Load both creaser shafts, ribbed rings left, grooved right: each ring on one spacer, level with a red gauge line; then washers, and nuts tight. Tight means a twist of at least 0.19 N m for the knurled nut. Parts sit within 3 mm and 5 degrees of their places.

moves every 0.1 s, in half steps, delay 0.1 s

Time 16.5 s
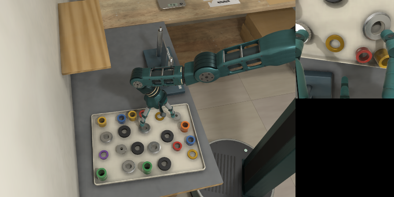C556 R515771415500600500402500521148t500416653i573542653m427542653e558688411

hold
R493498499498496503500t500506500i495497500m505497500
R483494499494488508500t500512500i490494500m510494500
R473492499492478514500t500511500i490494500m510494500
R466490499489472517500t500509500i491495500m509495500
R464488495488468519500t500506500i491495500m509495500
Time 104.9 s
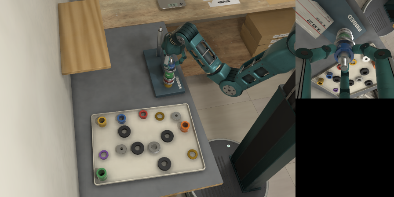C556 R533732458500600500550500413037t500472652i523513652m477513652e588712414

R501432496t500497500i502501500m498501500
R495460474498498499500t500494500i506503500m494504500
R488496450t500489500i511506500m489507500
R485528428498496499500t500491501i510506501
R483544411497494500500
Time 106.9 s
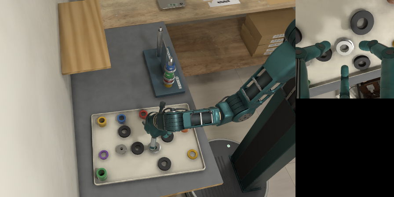C556 R514764376500600501570500429065t500459652i536521652m465520652e588714384

R496502492
R502500501500498500500
R502500501
hold
R500504500
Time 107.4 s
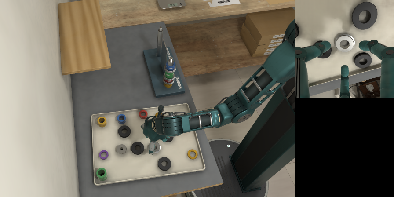C556 R514764375500600501571500430065t500459652i536521652m465520652e588714384

R500518500
R500532500
R502540501
R500542500
R500540500
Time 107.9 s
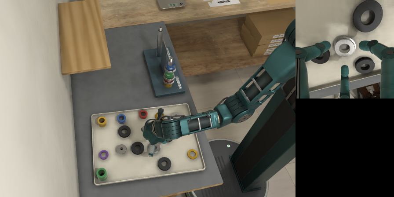C556 R514773375500600501571500429065t500459652i536521652m465520652e588714384

R500532500
R500518500
R499506502
hold
hold
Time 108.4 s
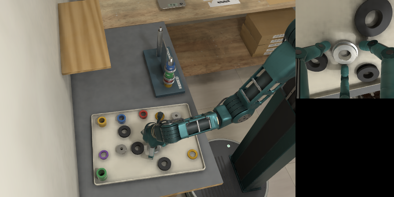C556 R513777375500600500571500430065t500459652i536521652m465520652e588714384

Rt500503500i498499500m502499500
Rt500508500i493496500m507496500
Rt500512500i490494500m510494500
Rt500502500i497498500m502499500
Rt500504498i494496498m506497498
Rt500507497i490494496m510494496
R500498500t500509497i489494496
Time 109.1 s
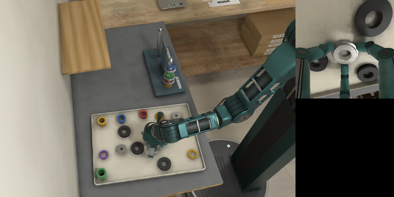C556 R514777375500600500571500430051t500467652i529517652m471517652e588714384

R500488500m510494497
R501476498t500507498
R503460500
R500448500
R500448500
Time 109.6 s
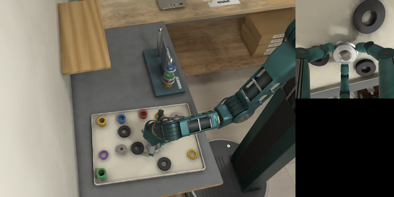C556 R514769375500600501571500430050t500467652i529517652m471517652e589714384

R498458499
R500478500
R500492500
hold
hold
R496480522500504500500
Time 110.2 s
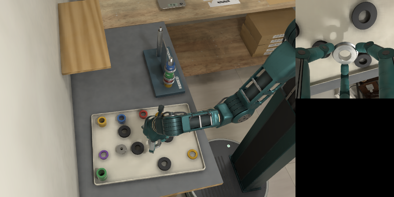C556 R514764375500600500571500430050t500467652i529517652m471517652e588714384

R493460545498508499500
R493442568498510499500
R496434583498510499500
R503430591498510499500
R507432592500510500500
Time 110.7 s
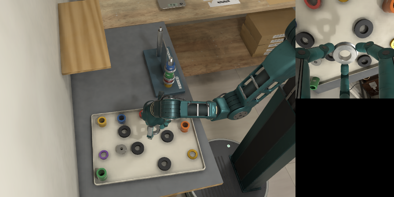C556 R513751390501600499565499424050t500467652i529517652m471517652e585713389

R515432592500510500500
R522434593500508500500
R527440592500508500500
R533442591501508498500
R537444592501508498500
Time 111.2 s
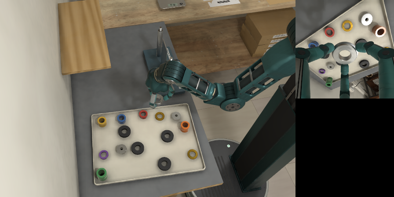C556 R518734415500600498559498419050t500467652i529517652m471517652e583712398

R539446593503506500500
R542450593503506500500
R543456594503506500500
R540466599503506500500
R533478601503508500500
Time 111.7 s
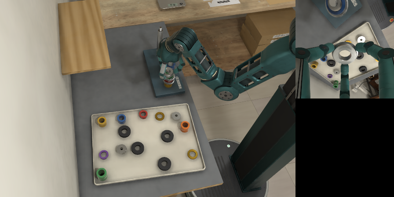C556 R529721441500600500554500416050t500467652i529517652m471517652e581710410

R521500587
R509520567500506500500
R503538535
R500544510
R500532497
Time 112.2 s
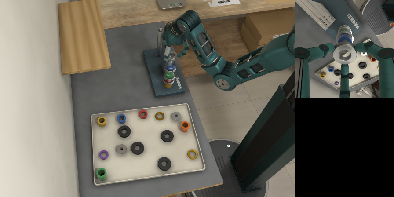C556 R533725458500600499550499413050t500467652i529517652m471517652e585710416

hold
hold
Ri491494497m509493497
Ri491494497m509493497
R500502497i491494497m509493497
